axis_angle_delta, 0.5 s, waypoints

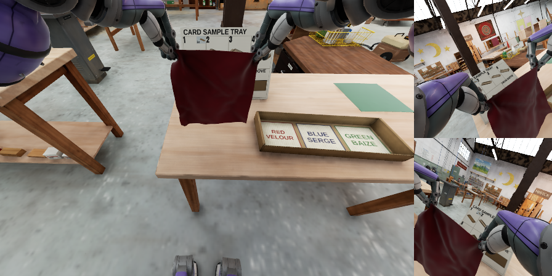R 534 -100 1140, 27 29 -92, 91 25 34, 0, tips 14 45 124, 22 52 126, 2 47 125, -13 47 122. L 534 103 1140, 26 -28 -92, -91 24 -33, 0, tips 16 -46 124, 22 -54 127, 6 -43 123, -12 -47 122. Base. Camera 171 3 1276, 62 3 -79, 4 -100 0

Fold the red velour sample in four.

right position: -3.1 0.1 -5.4; rotation: -0.30 0.95 0.00 9.4; thumb: 0.5 3.0 -1.6; index: -0.3 -2.2 -1.0; middle: 0.3 -0.9 -0.5; ring: 0.0 0.0 0.0
left position: -3.2 0.0 -5.4; rotation: 0.26 0.96 0.01 9.1; thumb: 0.3 -3.1 -1.6; index: -0.4 2.3 -1.1; middle: -0.1 0.6 -0.3; ring: 0.0 0.0 0.0
